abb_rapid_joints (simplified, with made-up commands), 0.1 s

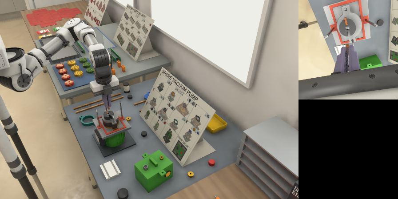R joints -30 104 80 125 73 90 -6, 553 -217 258, 0 0 -100, 100 -1 0, 5. Torso joints 682. Base. Camera 300 -1105 953, 37 71 -60, 88 -48 -3
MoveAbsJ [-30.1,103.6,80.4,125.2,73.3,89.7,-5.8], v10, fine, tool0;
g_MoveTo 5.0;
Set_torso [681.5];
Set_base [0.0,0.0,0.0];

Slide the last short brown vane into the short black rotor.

MoveAbsJ [-31.6,102.2,82.8,126.1,75.9,88.6,-4.7], v150, fine, tool0;
g_MoveTo 0.0;
Set_base [0.1,-0.1,0.0];
